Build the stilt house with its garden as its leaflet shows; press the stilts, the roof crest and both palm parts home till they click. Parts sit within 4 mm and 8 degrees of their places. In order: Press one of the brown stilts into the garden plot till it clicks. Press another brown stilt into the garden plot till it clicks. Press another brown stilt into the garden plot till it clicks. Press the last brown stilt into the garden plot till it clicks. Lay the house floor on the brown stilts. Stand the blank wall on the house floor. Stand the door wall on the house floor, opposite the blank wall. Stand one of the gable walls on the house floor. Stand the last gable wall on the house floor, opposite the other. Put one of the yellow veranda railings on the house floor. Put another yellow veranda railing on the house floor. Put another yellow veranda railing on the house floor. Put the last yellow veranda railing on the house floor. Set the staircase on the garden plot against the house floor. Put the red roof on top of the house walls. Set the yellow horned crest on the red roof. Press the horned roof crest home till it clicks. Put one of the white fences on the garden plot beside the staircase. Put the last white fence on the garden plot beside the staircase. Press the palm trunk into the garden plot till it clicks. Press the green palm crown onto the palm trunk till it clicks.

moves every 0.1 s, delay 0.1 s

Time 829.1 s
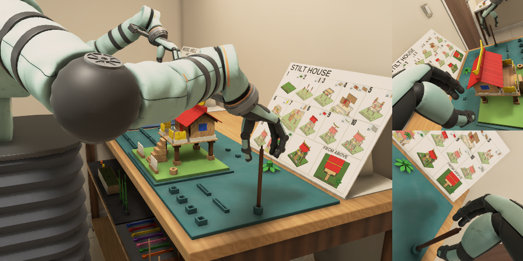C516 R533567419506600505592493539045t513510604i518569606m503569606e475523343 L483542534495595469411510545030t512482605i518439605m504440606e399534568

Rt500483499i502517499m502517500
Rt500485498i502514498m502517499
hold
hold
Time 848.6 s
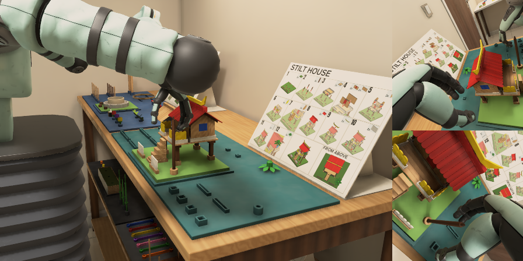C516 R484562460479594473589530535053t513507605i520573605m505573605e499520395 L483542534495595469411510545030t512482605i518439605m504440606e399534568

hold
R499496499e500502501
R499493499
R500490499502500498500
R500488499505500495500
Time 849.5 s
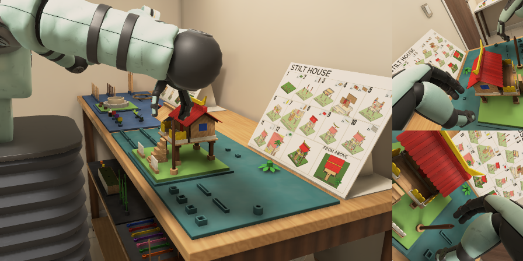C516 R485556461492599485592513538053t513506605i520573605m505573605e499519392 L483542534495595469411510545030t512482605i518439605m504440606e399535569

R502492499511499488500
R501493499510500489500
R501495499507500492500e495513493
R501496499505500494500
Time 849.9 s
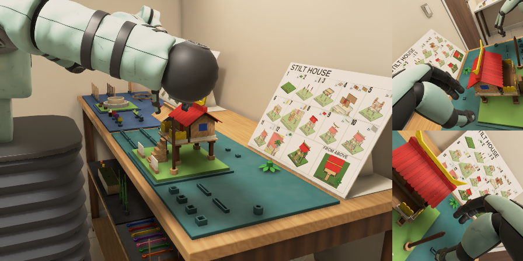C516 R487553461507600500592493539053t513506605i520573605m505573605e498522388 L483542534495595469411510545030t512482605i518439605m504440606e399535569

hold
hold
hold
hold
hold
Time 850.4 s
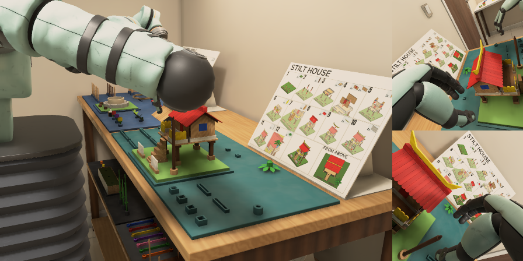C516 R487553462513599504591487539053t513506605i520573605m505573605e497525387 L483542534495595469411510545030t512482605i518439605m504440606e399535568

Rt514505501i501508499m500503501
Rt536526495i502521496m500516501
Rt545547481i502536486m499535495
Rt530560466i502533482m499543487
Rt501558462i501521486m498533485
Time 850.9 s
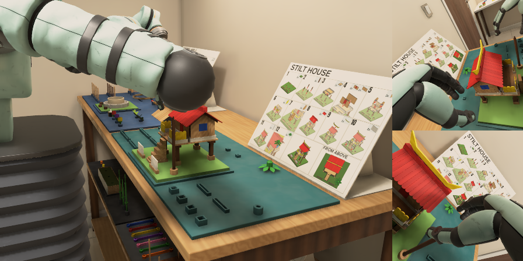C516 R487553462513599504591487539051t548528600i521595600m505591606e497525387 L483542534495595469411510545030t512482605i518439605m504440606e399535569

Rt486539474i500510492m499517488
Rt487518488i500506494m499509492
Rt494501501i497495505m500499501
Rt497488509i492470519m499463516
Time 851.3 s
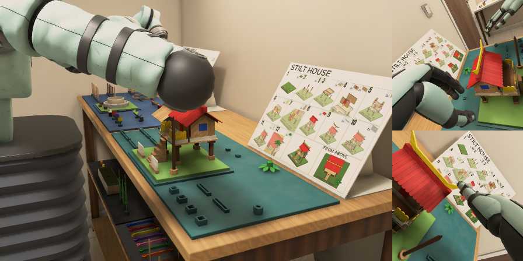C516 R487553462513599504591487539023t551585563i522617585m504625590e497525387 L483542534495595469411510545030t512482605i518439605m504440606e399535569

Rt491476512i492442523m500424503
Rt481467507i496434512m502422470
Rt473465496i499456502m502453461
Rt480475494
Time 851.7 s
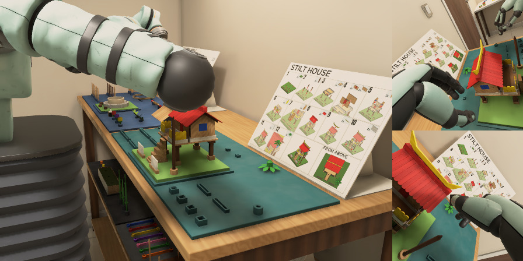C516 R487553462513599504591487539000t539564575i513565608m503551592e497525387 L483542534495595469411510545030t512482605i518439605m504440606e399535569

Rt488485495i500494499
Rt495494498m500499495
Rm500500496
R499501500t498498499i501496499
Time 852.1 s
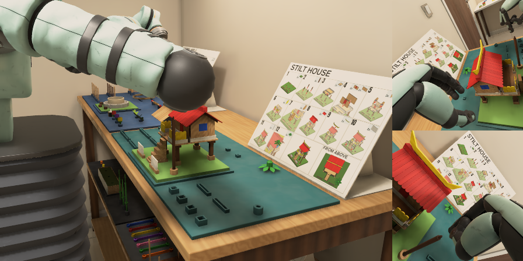C516 R487553462513599504591487539000t519539569i514544606m505537565e497525387 L483542534495595469411510545030t512482605i518439605m504440606e399535569

R499503500
R500503499
R500503499
R499503499
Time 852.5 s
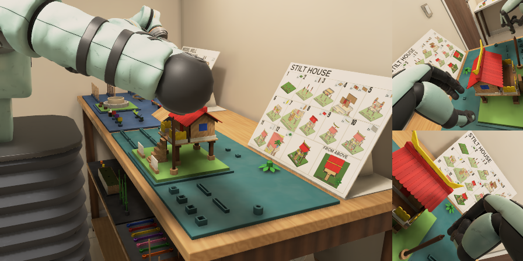C516 R488555462513599504591487539000t518537568i515540605m505537563e496527387 L483542534495595469411510545030t512482605i518439605m504440606e399535569

R499502499
R499500499
hold
hold
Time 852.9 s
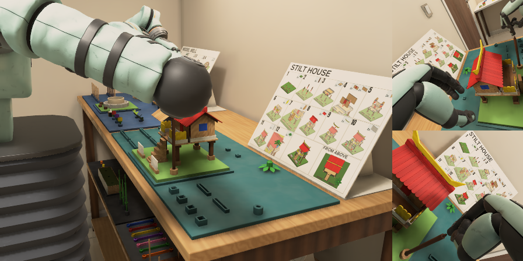C516 R488556462513599504591487539000t518537568i515540605m505537563e496527387 L483542534495595469411510545030t512482605i518439605m504440606e399535569

R499500499
R499501499
R499501499
R499502499
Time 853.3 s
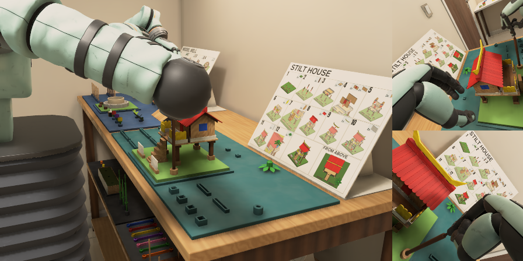C516 R488557462513599504591487539000t518537568i515540605m505537563e495528386 L483542534495595469411510545030t512482605i518439605m504440606e399535569

R499502499
R499502499
hold
Ri499501500
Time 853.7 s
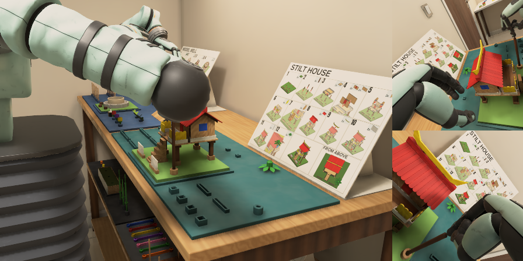C516 R488557462513599504591486538000t517537568i515539604m505537563e495529386 L483542534495595469411510545030t512482605i518439605m504440606e399535568

hold
Ri499502501
hold
R498502499
R499503499i499503501
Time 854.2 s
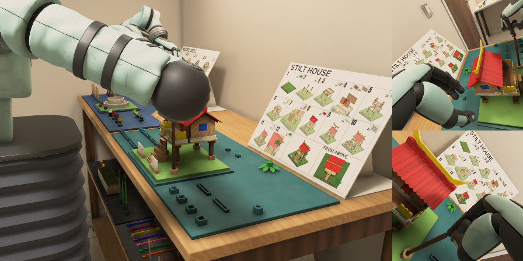C516 R488557462513599504591486538000t517537568i515539604m505537563e495529386 L483542534495595469411510545030t512482605i518439605m504440606e399535568

R499505498i499502501
R499506498i499503501
R499506499
R499507499
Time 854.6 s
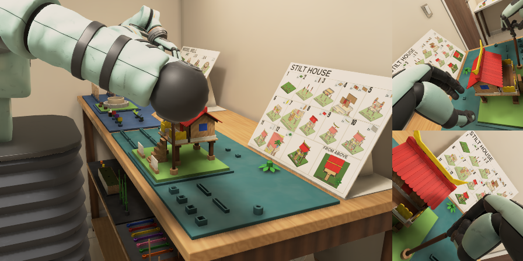C516 R488557462513599505591486538000t517537567i515538604m505537563e495529386 L483542534495595469411510545030t512482605i518439605m504440606e399535568

Ri499505502
Ri499506502
Ri498507502
hold
Ri498508502
R498504499i499507502
R498500499
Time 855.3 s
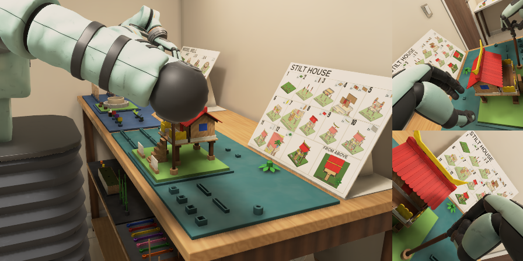C516 R488557462513599504591486538000t517537568i515539604m505537563e495529386 L483542534495595469411510545030t512482605i518439605m504440606e399535568

R498496499500500502500i498507502
R498493499500499504500i498507502
R498492499500499506500
R498492499500500506500i500499500
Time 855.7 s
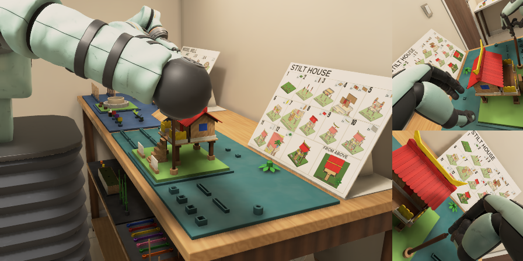C516 R487556462509600504591490539000t517537567i514545606m505537563e496528386 L483542534495595469411510545030t512482605i518439605m504440606e399535569

Ri501495499
R499497499500500501500
Ri501497499
hold
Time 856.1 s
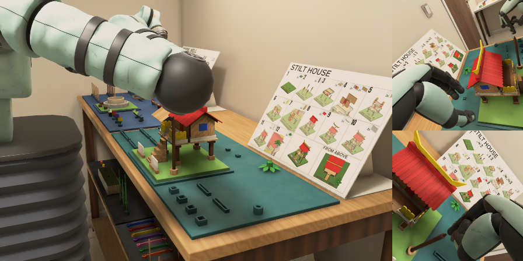C516 R487554462504600504592494539000t517537567i515541605m505537563e496526386 L483542534495595469411510545030t512482605i518439605m504440606e399535569

Ri500501500
Rt500501506i499509502m500500503
Rt499494523i499522504m499504518
Rt497474536i502540503m499519535
Rt496455528i503539499m501546536
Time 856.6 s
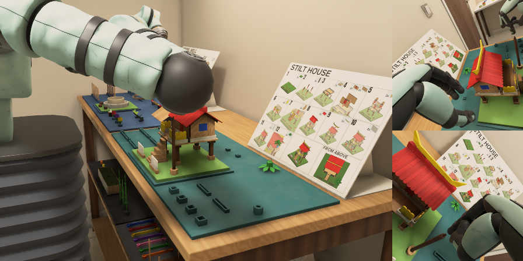C516 R487554462504600504592494539000t517537576i514546606m504537569e496526386 L483542534495595469411510545030t512482605i518439605m504440606e399535569

Rt497463514i505530497m503544523
Rt498476501i504517496m501532507
Rt499489498m500515500
hold
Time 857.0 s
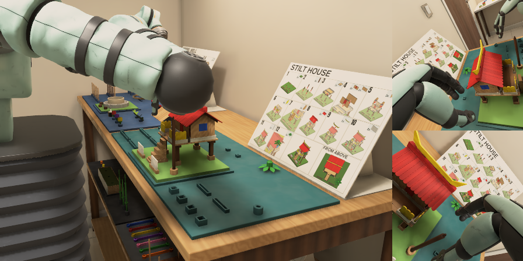C516 R487554462504600504592494539075t513495605i519584606m506583606e496526386 L483542534495595469411510545030t512482605i518439605m504440606e399535569

hold
R499502499t500503501i500499500m500498500
R499505499t500507501i500494500m500493500
R499507499t500511501i500491500m500488500
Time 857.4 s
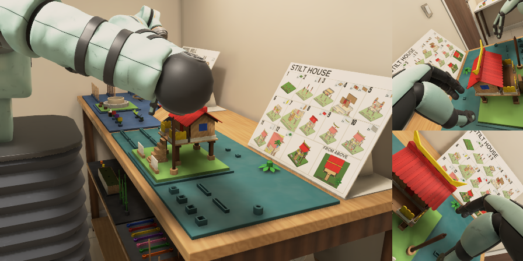C516 R487555462504600504592495539080t513490603i520585606m505589605e496526385 L483542534495595469411510545030t512482605i518439605m504440606e399535569

R499508499m500489500
R500509499t500510500i500492499m500488500
R500509499t500512500i500491500m500488500
R499507500t500512500i500490500m500488500
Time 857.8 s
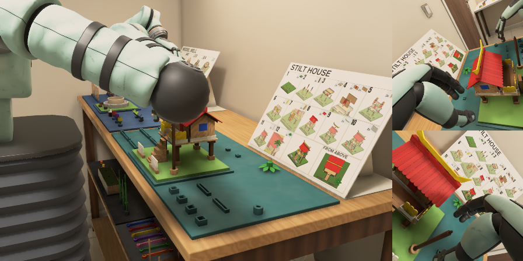C516 R487559462504600504592495539060t513502605i520574606m505575605e494529384 L483542534495595469411510545030t512482605i518439605m504440606e399535569

R499506499t500511500i500489500m500489500
R499504499t500511500i500488500m500489500
R499502499t500510500i500494500m500494500
Rt500499500m500499500
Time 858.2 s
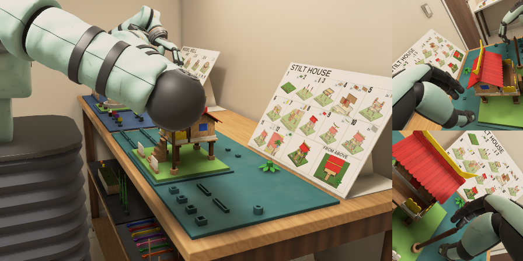C516 R487562462504600504592495539031t513516605i520561606m505560606e493532384 L483542534495595469411510545030t512482605i518439605m504440606e399535569

Rt500501499i500496499m500497499
Rt500502500i500497500m500498500
Rt500503499i500498499m500498499
Rt500501500i500498500m500498500
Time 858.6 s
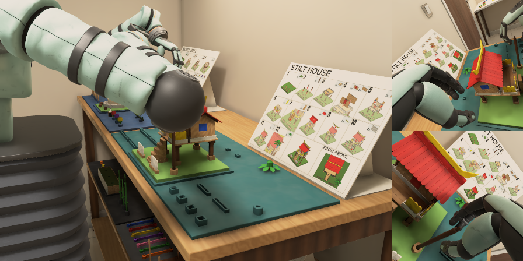C516 R487563462504600504592494539023t513520604i520555605m505556605e493532384 L483542534495595469411510545030t512482605i518439605m504440606e399535569

Rt500504500i500497500m500496500
hold
Rt500504500
Rt500501500i500499500
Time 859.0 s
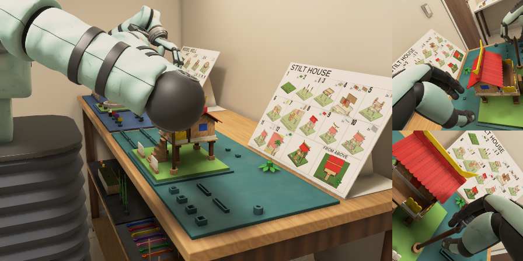C516 R487563462504600504592494539015t513525604i520552605m505552605e493532384 L483542534495595469411510545030t512482605i518439605m504440606e399535569

Rt500501500i500499500m500499500
Rt500504500i500497500m500497500
Ri500495500m500495500
Rt500504500i500495500m500495500
Rt500504500i500495500m500495500
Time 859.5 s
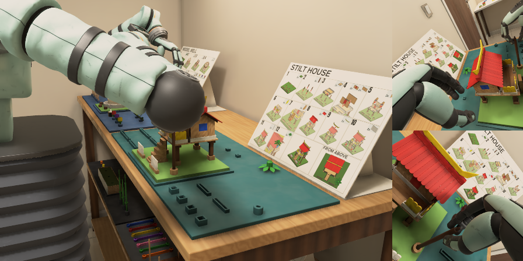C516 R487563462504600504592494539007t513528604i520548606m505548605e493532384 L483542534495595469411510545030t512482605i518439605m504440606e399535569

Rt500504500i500494500m500495500
Rt500504500i500500499m500495500
Rt500504500m500500499
Rt500502499i500495499m500499499
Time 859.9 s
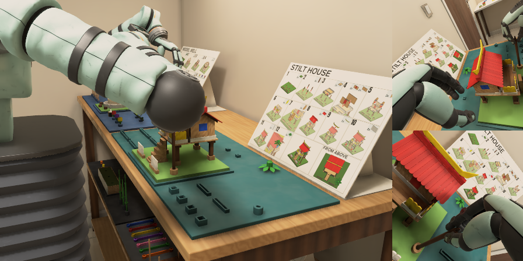C516 R487563462504600504592494539001t513531605i520546606m505544606e493532384 L483542534495595469411510545030t512482605i518439605m504440606e399535569

Rt500501499
Ri499494499
Rm500497499
R499498500t500502500
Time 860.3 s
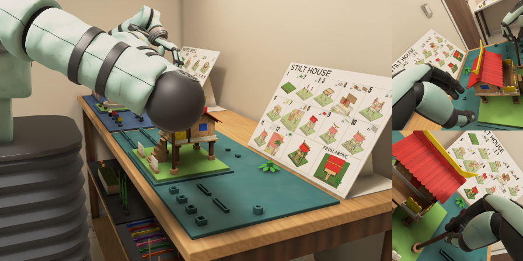C516 R487563462504600504592494539000t513531604i521544606m506544605e493532384 L483542534495595469411510545030t512482605i518439605m504440606e399535569

hold
R499496499
R499495499
R498495499
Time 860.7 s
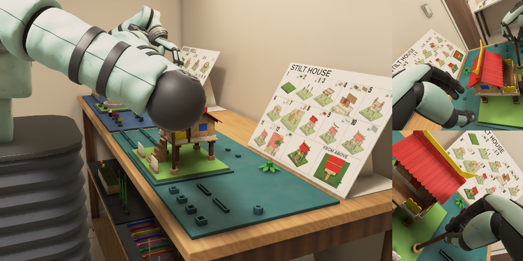C516 R487562462504600504592495539000t513531605i520544606m506544605e493532384 L483542534495595469411510545030t512482605i518439605m504440606e399535569

R498495499
R499495499
hold
hold
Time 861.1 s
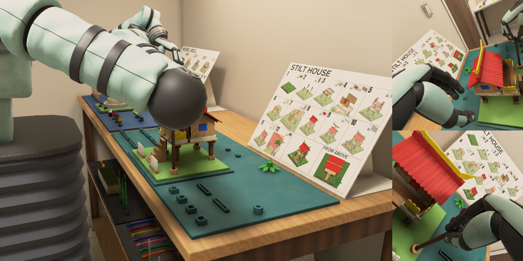C516 R487561462504600504592495539000t513531605i520544606m506544606e494531384 L483542534495595469411510545030t512482605i518439605m504440606e399535569

hold
Rt500501499i500498499m500500499
Rt500497500i500504500m500505500
Rt500492500i501512501m500511500
Rt500491500i499510499m500512500
Rt500493500i499510499
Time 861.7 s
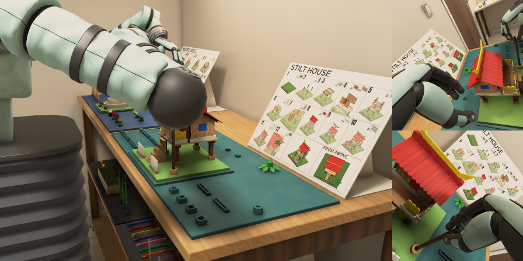C516 R487561462504600504592494539007t513528605i521548606m506549605e494531384 L483542534495595469411510545030t512482605i518439605m504440606e399535569

hold
hold
Ri500501500
R499496500
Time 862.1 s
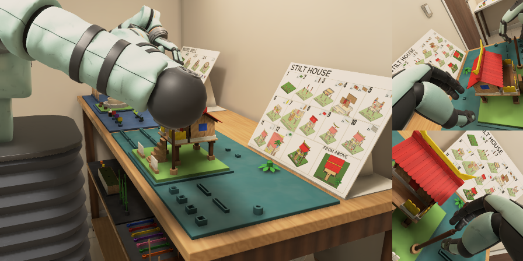C516 R487561462504600504592494539023t513522605i520558605m506557605e494531384 L483542534495595469411510545030t512482605i518439605m504440606e399535568

R499491499e501498503
R499487499
R501484498
R505485496
